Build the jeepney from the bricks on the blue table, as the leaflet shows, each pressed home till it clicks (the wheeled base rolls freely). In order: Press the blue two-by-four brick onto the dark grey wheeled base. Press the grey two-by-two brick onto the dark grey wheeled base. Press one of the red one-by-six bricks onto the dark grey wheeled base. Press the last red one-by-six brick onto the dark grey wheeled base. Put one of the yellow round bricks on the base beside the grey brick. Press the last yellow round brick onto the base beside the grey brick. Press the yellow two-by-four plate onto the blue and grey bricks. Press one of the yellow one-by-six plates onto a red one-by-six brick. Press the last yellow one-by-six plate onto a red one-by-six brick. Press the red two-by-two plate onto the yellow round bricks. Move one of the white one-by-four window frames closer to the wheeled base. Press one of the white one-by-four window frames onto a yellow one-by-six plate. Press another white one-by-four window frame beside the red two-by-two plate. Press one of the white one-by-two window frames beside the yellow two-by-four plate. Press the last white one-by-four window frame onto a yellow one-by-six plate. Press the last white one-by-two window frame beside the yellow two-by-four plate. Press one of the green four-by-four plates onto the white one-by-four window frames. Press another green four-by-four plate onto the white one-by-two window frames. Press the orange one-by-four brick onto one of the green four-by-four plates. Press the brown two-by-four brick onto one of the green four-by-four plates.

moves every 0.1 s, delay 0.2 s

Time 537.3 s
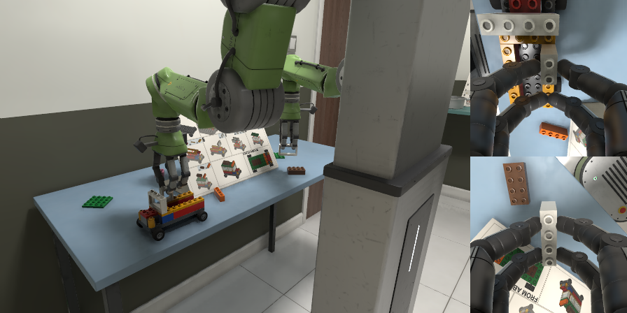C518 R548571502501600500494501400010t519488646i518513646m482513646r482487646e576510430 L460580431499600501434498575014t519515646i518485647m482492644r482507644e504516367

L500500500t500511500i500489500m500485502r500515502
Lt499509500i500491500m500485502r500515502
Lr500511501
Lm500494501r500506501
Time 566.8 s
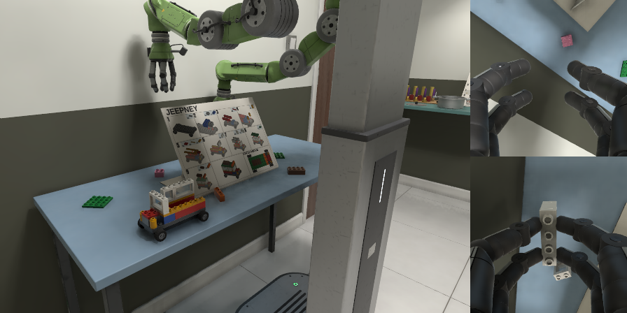C518 R489572580493599508580511441010t519488646i518513646m482513646r482488646e559504531 L439525522500600500482500402035t518526646i518474647m482475647r482526647e491482469

R527470522498503498500 L513512512t500497500i500506499m500506499r500494499
R526469522499503499500 L519518517t500498500i500502500m500501500r500498500
R525467520499503499500 L523523520t500497500i500504499m500505499r500496499
R524464517499503499500 L525525523t500499500i500500501m500499500r500501500
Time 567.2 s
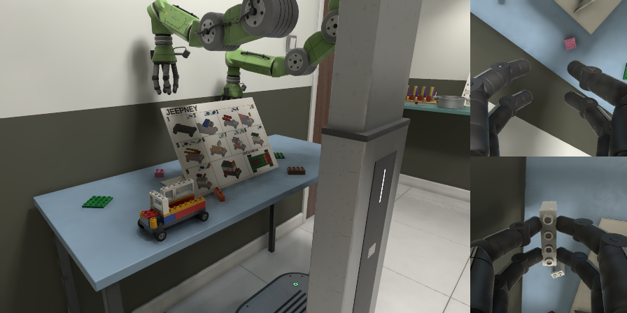C518 R500559588494600506577509437010t519488646i518513646m482513646r482488646e563502534 L442529526500600499482499402032t518524646i518476646m482477646r482524646e493485471

R520461514499503499500 L524528523
R517459510499502498500 L523530522i500499500m500499500r500501500
R512457505m500476488r500524488 L522533520r500500501
R508457501 L520533519
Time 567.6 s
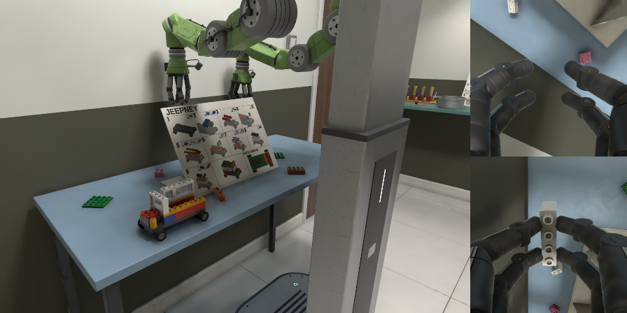C518 R509544595495600506575508434010t519488646i518513646m482513646r482488646e565497537 L452541536500600499482499402030t518523646i518477647m482477646r482523646e497489474

R505459499 L518535517
R504463499 L516536515
R503472498 L515537514
R502482498 L515538514
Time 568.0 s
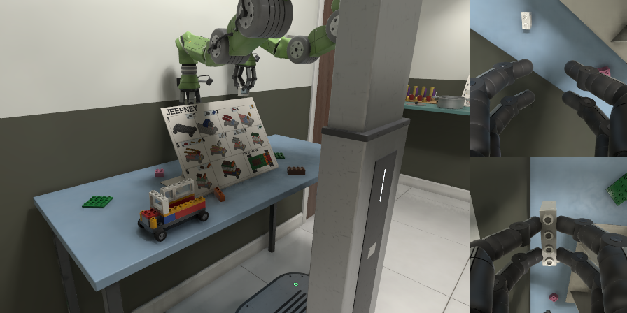C518 R512527596496600506574507434010t519488646i518513646m482513646r482488646e564489538 L460556544500600499482499402030t518523646i518477646m482477646r482523647e499494478

R501490499 L513537513
R500496499 L511534511
L508529507
L505525503
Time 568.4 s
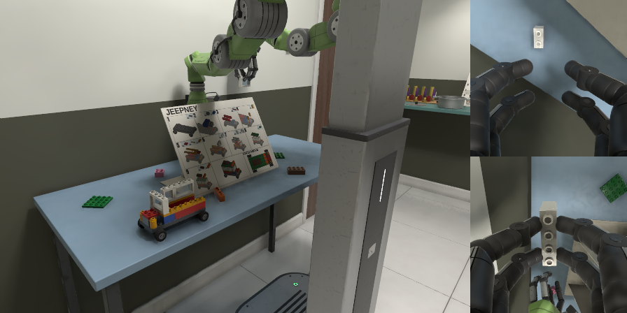C518 R513520596496600505575506434010t519488646i518513646m482513646r482488646e564486539 L466572550500600499482499402030t518523646i518477646m482477646r482523647e499496482

L502520501
L501517499
L501514499
L501512499
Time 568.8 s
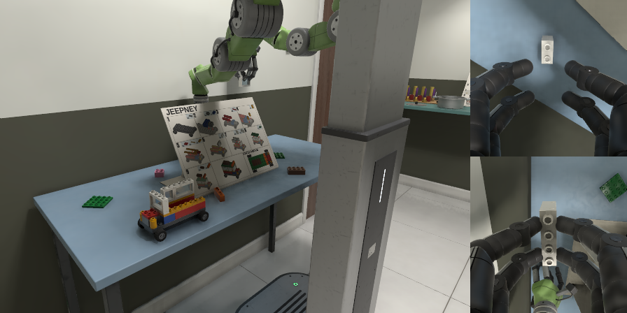C518 R513520596496600505575506434010t519488646i518513646m482513646r482488646e564486539 L468582552500600499482499402030t518523646i518477646m482477646r482523647e499498485

L500508500
L500505499
L500502499
hold
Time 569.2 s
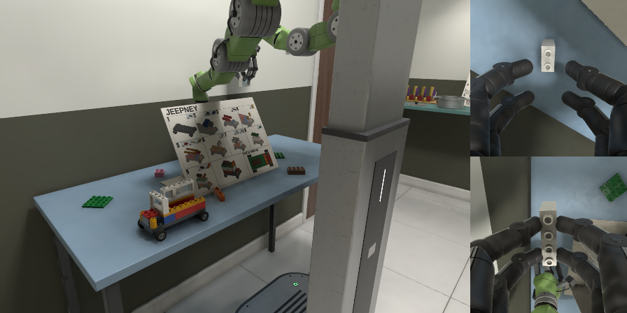C518 R513520596496600505575506434010t519488646i518513646m482513646r482488646e564486539 L468587552500600499482499402030t518523646i518477646m482477646r482523647e498498486

hold
hold
hold
hold
R500499498
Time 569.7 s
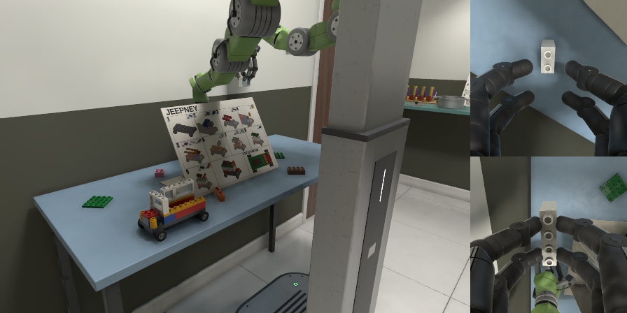C518 R513520596496600505575506434010t519488646i518513646m482513646r482488646e564486539 L468587552500600500482500402030t518523646i518477646m482477646r482523647e498498486

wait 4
L501501499
L501503499
L500504500
L500505500
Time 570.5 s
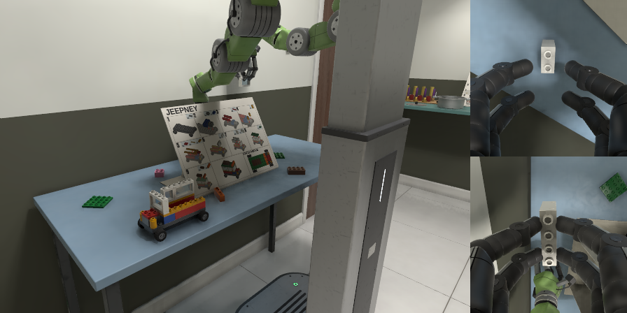C518 R513520595496600505575506434010t519488646i518513646m482513646r482488646e564486539 L468588552500600500482500402030t518523646i518477646m482477646r482523647e498498486

L500505499
L501505499
L500504499
L500504499
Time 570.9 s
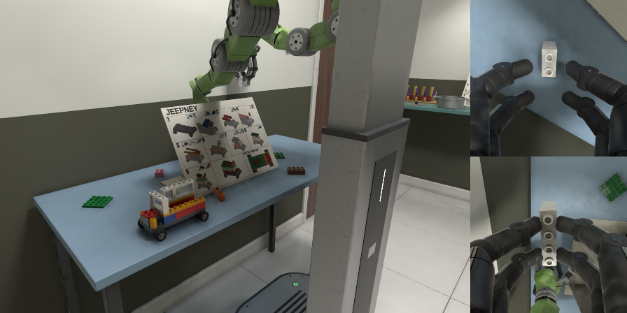C518 R513520596496600505575506434010t519488646i518513646m482513646r482488646e564486539 L468590553500600499482499402030t518523646i518477646m482477646r482523647e498498487

L500503499
L501502499
L501502499
L501502499
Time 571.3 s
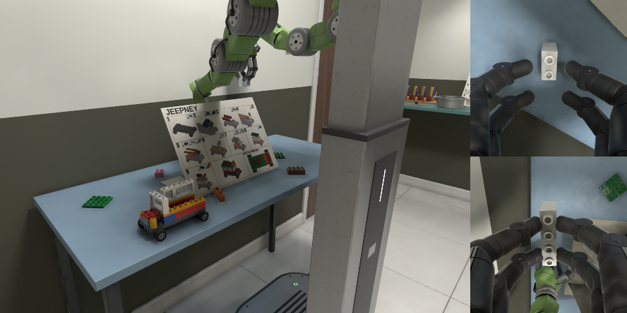C518 R513520595496600505575506434010t519488646i518513646m482513646r482488646e564486539 L468592553500600500482499402030t518523646i518477646m482477646r482523647e497498488

hold
L500500499
hold
hold
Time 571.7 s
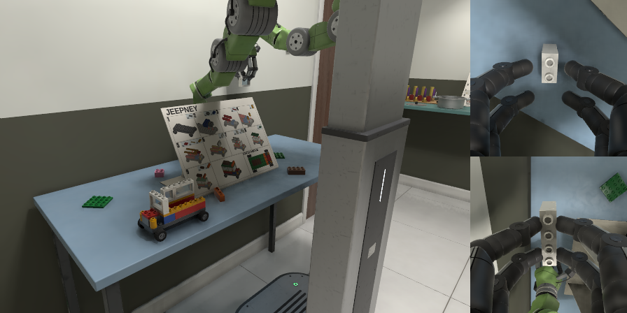C518 R513520595496600505575506434010t519488646i518513646m482513646r482488646e564486539 L468593553500600500482500402030t518523646i518477646m482477646r482523647e497498488

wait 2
Lt500498500i500502500m500502500r500496499
Lt500492500i500507500m500507500r500491499
Lt500489501i500511501m500511501r500489500
Lt500496500i500510500m500509500r500496500
Lt500495500i500505500m500505500r500496500
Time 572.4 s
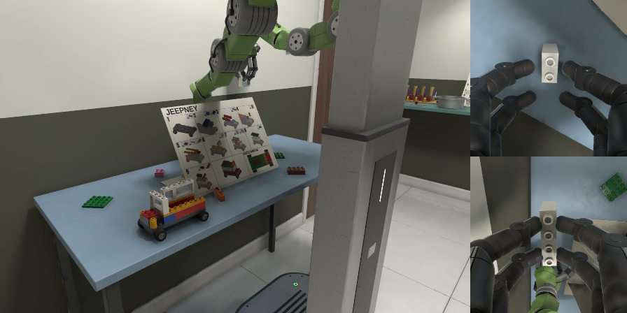C518 R513520595496600505575506434010t519488646i518513646m482513646r482488646e564486539 L468593553500600500482500402015t518515647i518483647m482484647r482515647e497498488

Lt500497499i500503499m500503499r500497499
Lt500490496i500508496m500509496r500490496
Lt500487495i500516493m500515493r500484493
Li500517492m500514493
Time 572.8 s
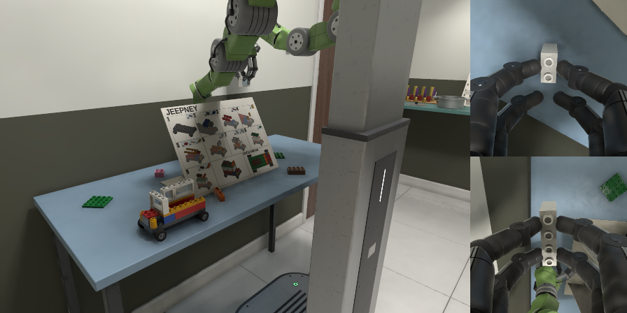C518 R513520595496600505575506434010t519488646i518513646m482513646r482488646e564486539 L468593553500600500482500402012t518513647i518485647m482489646r482511646e497498488

Li500517493m500509496
Li500516494m500508497r500492497
Lt500490496i500514495m500507498r500493498
Lt500491496i500513495m500506498r500494498
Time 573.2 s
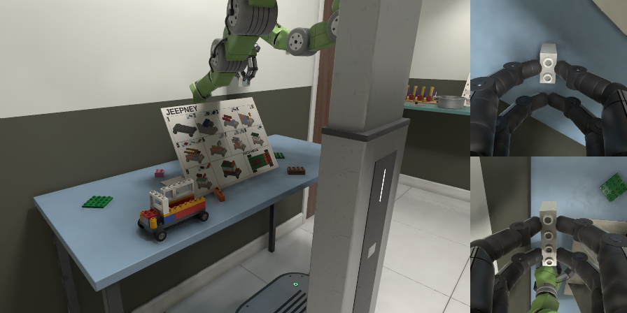C518 R513520595496600505575506434010t519488646i518513646m482513646r482488646e564486539 L468593553500600500482500402010t518512647i518486646m482494644r482506643e497498488

Lt500492497i500512495m500505498r500495498
Lt500493497i500511496m500503498r500497498
Li500510496
Lt500494498i500509497m500502499r500498499
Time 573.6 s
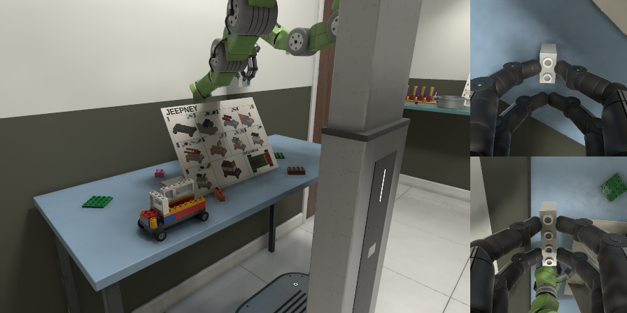C518 R513520595496600505575506434010t519488646i518513646m482513646r482488646e564486539 L468593553500600500482500402011t518512647i518485646m482494644r482506644e497498488

hold
Rr500523489 L501498499t500493497i500510496
L501497499
L500495498
L500491498
